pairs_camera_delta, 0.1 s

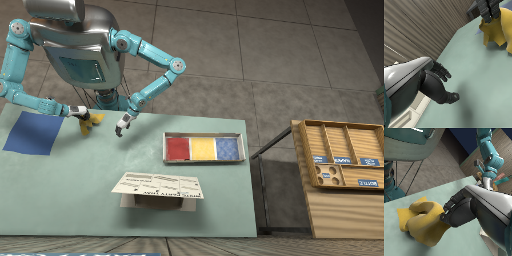R -614 -61 1209, -12 41 90, 93 -27 24, 0, tips 15 34 124, 21 49 124, 3 46 125. L -399 15 1231, -24 55 80, 53 -61 59, 45, tips 15 -16 124, 21 -77 126, 4 -77 126. Base. Camera 2076, 13 -42 -90

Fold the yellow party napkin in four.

R: position x=-4 y=+25 z=+9 rotation rx=-0.4 ry=+1.3 rz=+2.7 thumb thumb_x=+1 thumb_y=+13 thumb_z=-4 index index_x=-1 index_y=-6 index_z=-3 middle middle_x=+1 middle_y=-6 middle_z=-3 | L: position x=+0 y=+0 z=+0 thumb thumb_x=+0 thumb_y=+0 thumb_z=+0 index index_x=+0 index_y=+0 index_z=+0
